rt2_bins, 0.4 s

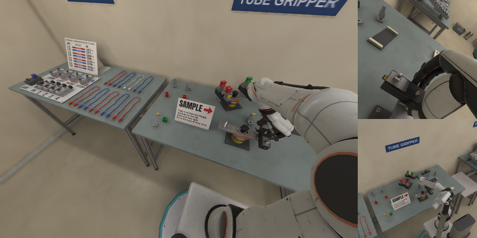R 512 -105 114, 3 -1 -100, 2 -100 1, 34, tips 22 38 176, 33 93 178, 9 93 178, -14 61 79, -31 60 72. Base. Camera 13 185 643, 61 25 -76, 38 -93 0

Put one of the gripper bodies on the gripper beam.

0 128 129 128 128 128 128 215 126 106 134 129 139 131 129 140 132 128 128 128 128 128 128 128 128 128
